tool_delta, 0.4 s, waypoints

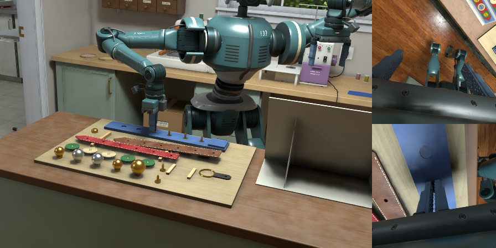R -89 543 1373, 0 100 1, 32 0 95, 5. L 512 259 1380, 0 100 0, -97 0 -23, 110. Base. Camera 581, 2 35 94, 100 -6 0

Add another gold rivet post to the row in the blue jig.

R500500502500500500517 L500500500 B500500500
